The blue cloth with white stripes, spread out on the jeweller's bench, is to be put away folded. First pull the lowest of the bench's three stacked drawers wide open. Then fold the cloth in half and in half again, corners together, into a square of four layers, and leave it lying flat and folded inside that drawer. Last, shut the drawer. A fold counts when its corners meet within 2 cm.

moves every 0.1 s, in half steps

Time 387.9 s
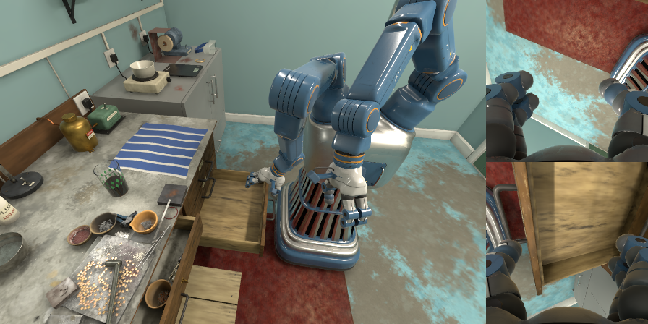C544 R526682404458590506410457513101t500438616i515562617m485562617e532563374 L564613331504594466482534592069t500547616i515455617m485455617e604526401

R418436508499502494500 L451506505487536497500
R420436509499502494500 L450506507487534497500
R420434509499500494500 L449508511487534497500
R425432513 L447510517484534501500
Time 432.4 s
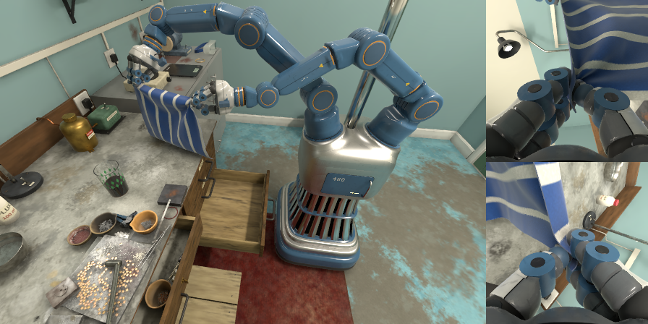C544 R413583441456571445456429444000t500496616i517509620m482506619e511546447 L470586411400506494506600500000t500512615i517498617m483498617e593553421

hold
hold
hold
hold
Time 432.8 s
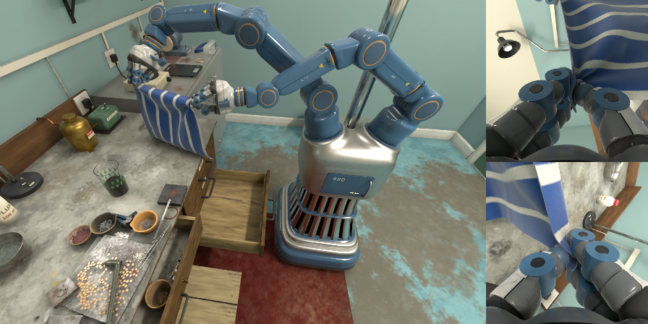C544 R413583441456571445456429444000t500496616i517509620m482506619e511546447 L470586411400506494506600500000t500512615i517498616m483498617e593553421

hold
hold
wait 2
R494512488501500498500 L493512490501498498500
R490524480 L487524480501496498500
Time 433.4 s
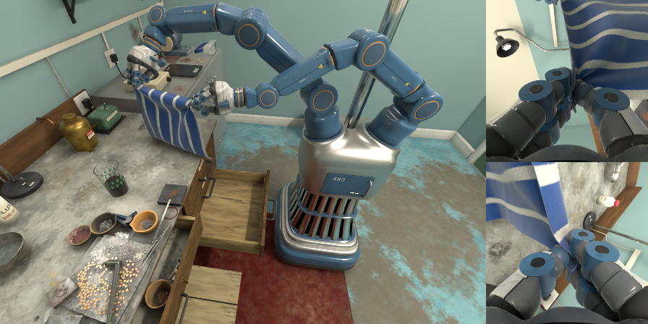C544 R413583440456571445456430444000t500496616i517509620m482506619e511546447 L469586411400507493507600500000t500512615i517498616m483498617e593553421

R482542468502500497500 L480540467500494500500
R476552459502498497500 L476550459500494500500
R474558455504498498500 L472558454500492500500
R472560454 L472558451500492500500
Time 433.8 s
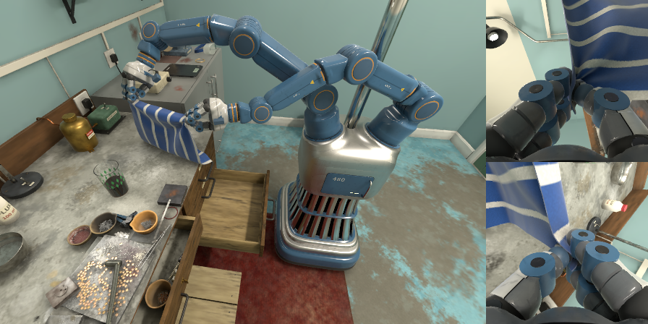C544 R408595431458573446455432442000t500496616i517509620m482506619e507552444 L464598401401507487507600501000t500512615i517498616m483498617e588563419

R474558452501500498500 L472556454500492500500t500497498m502503498
R472558451 L472556451500492500500m502502499
R472556451 L470558450500494500500m502503498
R474554452 L471556453500496500500i498503498
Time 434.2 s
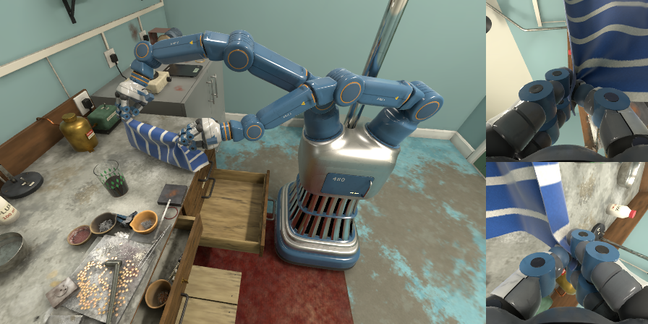C544 R402607421458573446455432442000t500496616i517509620m482506619e501561439 L459610390402507482507600501000t500512615i517498616m483498617e583579415

R479548461 L475548461500496500500t500496498i498504498m502504498
R485540473 L481540473501496498500t500495497m502505497
R491530488 L487532487t500494497i498505497
R499524502500498500500 L494526501500502497500t500495497i498504497
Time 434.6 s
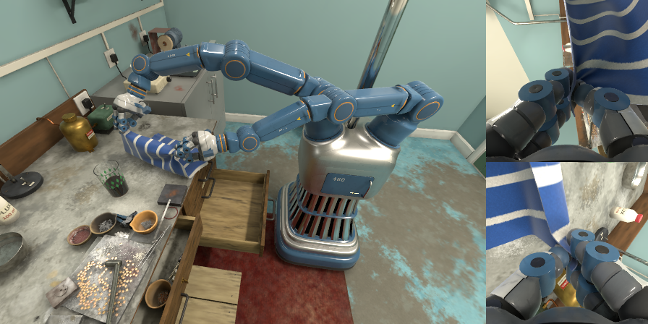C544 R400614416458573446455432442000t500496616i517509620m482506619e499567437 L456617386402508480508600501000t500512615i517499616m483498617e581593412

R508522519 L505522516501504496500t500497499i498502499m502503499
R516522535501496498500 L516520532502506494500t500498499
R523520545504494498500 L522518544502506491500
R527522551504494498500e510476543 L525520549501508488500m502502499e504426551
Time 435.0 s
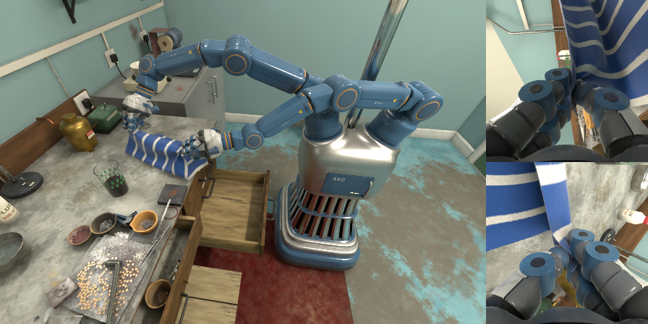C544 R404618425461575446457433439000t500496616i517509620m482506619e500564439 L461621395402513484513599502000t500512616i517498616m483499616e581584415

R527526551504490498500 L525520549503508487500t500497498m502502499e508434552
R525530547504488495500 L523520545502506484500e510442543
R517526533504490495500 L516518532503504487500t500496498i498503498m502503498e508458532
R511520521504492498500 L509514522502504491500i498504498m502504498e506472525
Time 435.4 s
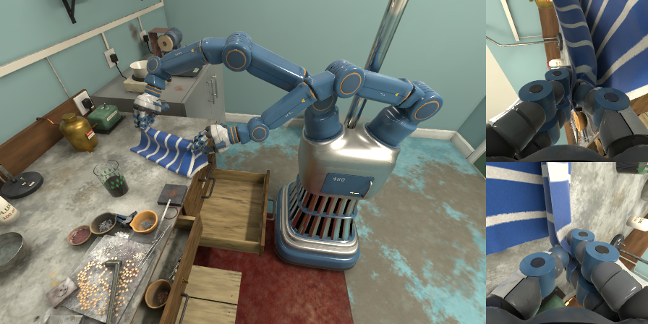C544 R409623434466577445460436435000t500496616i517509620m482506619e500563445 L466624404403523488522597503000t500512615i517498616m483498617e583574420

R504512511 L503510510t500497499i498502499m502502499e505480524
Le502486524
L497504498501500498500
hold
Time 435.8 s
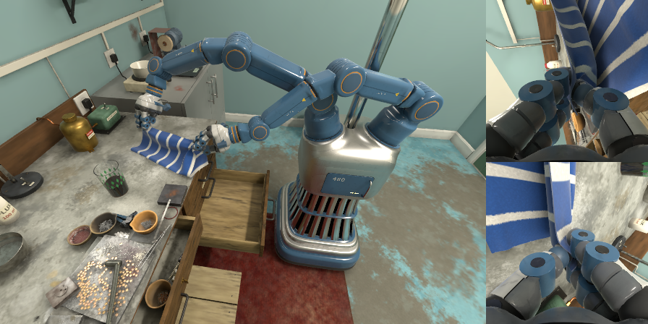C544 R410624435467577445461436434000t500496616i517509620m482506619e500563446 L466624405404524489524597503000t500512616i517498617m483498617e583573420

hold
hold
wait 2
Le502488517
Le504488501
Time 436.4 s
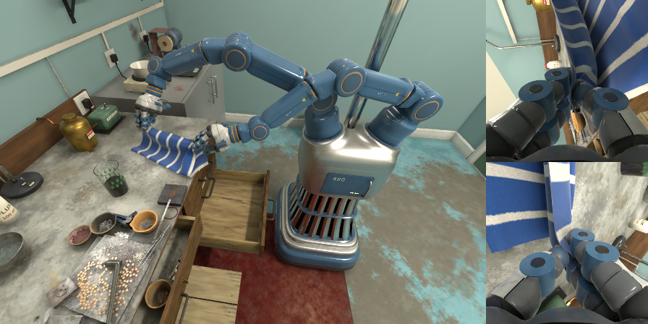C544 R410624435467577445461436434000t500496616i517509620m482506619e500563446 L466624405404524489524597503000t500512616i517498617m483498617e584573419

Le505490486
Le506492482
Le506494482
R498504499 Le506496482
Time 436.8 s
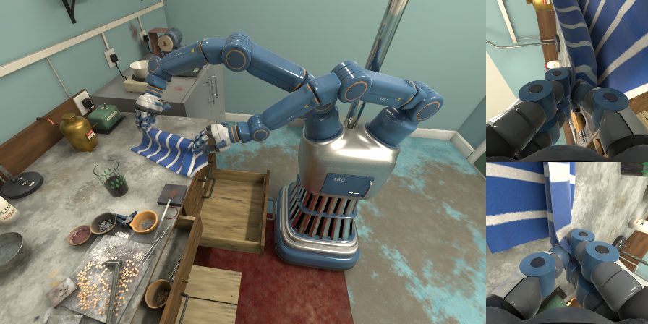C544 R410624435467577445461436434000t500496616i517509620m482506619e500563446 L466624405404524489524597503000t500512616i517498617m483498617e585574411

R500506500 L498508499e504496488
R504516505501498498500 L499516502500498497500e498494509
R506526512504494498500 L501528506500494493500
R510540520505490496500 L504540508502492491500
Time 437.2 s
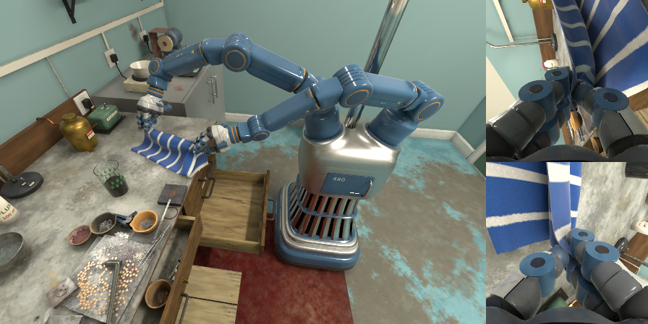C544 R411626437469578446462437432000t500496616i517509620m482506619e500564446 L467627406405527487526596503000t500512616i517498617m483498617e585576409

R512546524506490495500 L506546509503492490500
R511542521508492496500 L506544509503492490500
R509534514507492498500 L504536508502494491500
R506526509504494498500 L504528505500498493500
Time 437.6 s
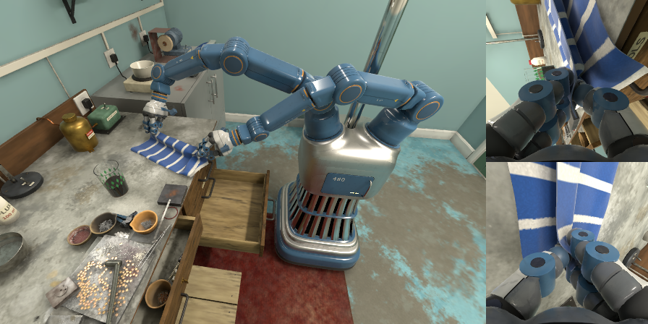C544 R413634441475581448466442426000t500496616i517509620m482506619e498568448 L468636408408533482533594506000t500512616i517498617m483498617e583577415

R502518507502498497500 L500520503501498496500
R500510503
hold
hold
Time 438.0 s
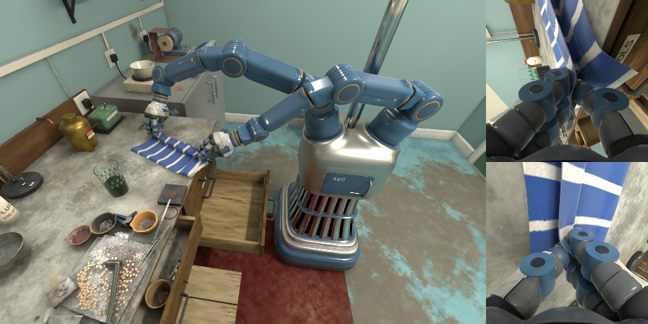C544 R414636443476582448465443426000t500496616i517509620m482506619e497569448 L469638409408535481534594507000t500512616i517498617m483498617e583578416

hold
L498504499
hold
L500504500
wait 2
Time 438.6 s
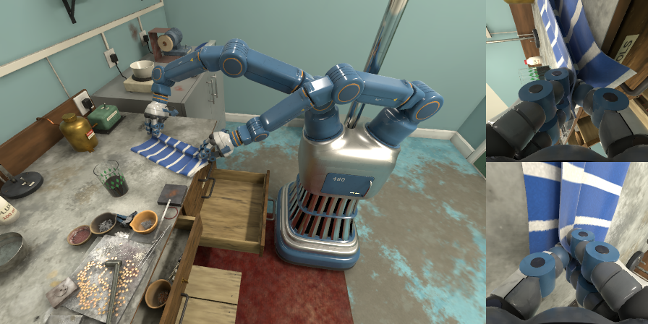C544 R414636443476582448465443426000t500496616i517509620m482506619e497569448 L469638409408535481535594507000t500512616i517498617m483498617e583577416

hold
R495492494499502502500 L494494491500504503500
R489478484496506502500 L489480484498506506500
R486464472492510504500 L485466473499508512500t500497498m502503498
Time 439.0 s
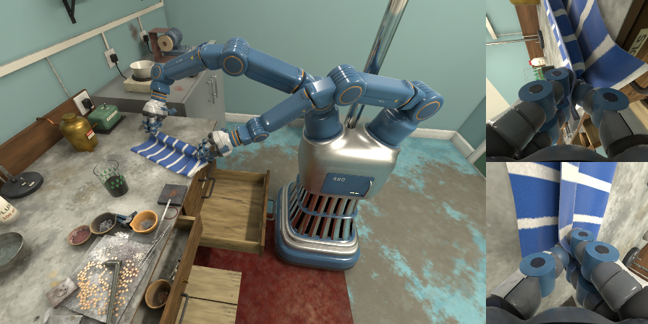C544 R413634441474581447464441427000t500496616i517509620m482506619e498568448 L468635407407533483532594505000t500512616i517498617m483498617e583577414

R481456465491512506500 L482458468499510514500t500498498
R476452456492512504500 L478456460498506516500t500497498
R472454451492514504500 L476458456498502516500i498503498m502504498
R472460448494516505500 L474464452498498516500t500496498i498504498
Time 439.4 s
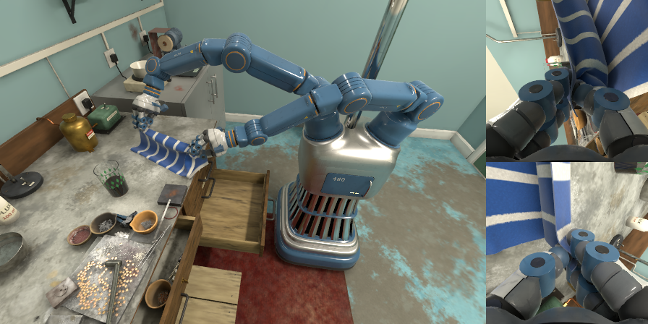C544 R408623432466576445460435435000t500496616i517509620m482506619e500563444 L464625399403522486522598503000t500512615i517498617m483498617e585580405

R472466448495514504500 L472468448498496516500t500495497i498505497m502505497
R470480447496510502500 L469482448498494516500t500494497
R472496451499508502500 L468494453499492512500t500493496i498506496m502506496
R482512468500506500500 L477508467
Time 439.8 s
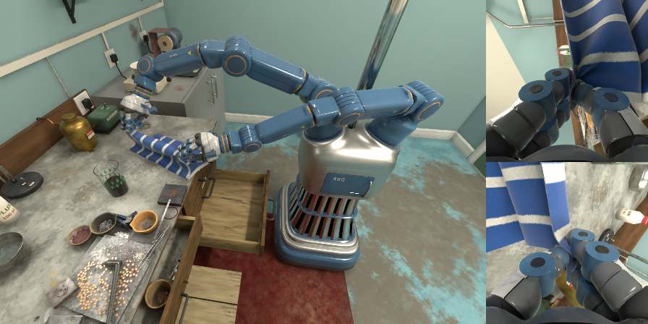C544 R403617421460574446456433441000t500496616i517509620m482506619e499564439 L458620388402511481511599502000t500512615i517498616m483498617e583591404

R493520490 L489516489
R505526514501498498500 L501524511501500496500t500495497i498505497m502505497
R514530531504494498500 L511528529502502491500t500497498i498503498m502503498
R521532541505490496500 L518530536503502487500t500498499i498502499m502503499
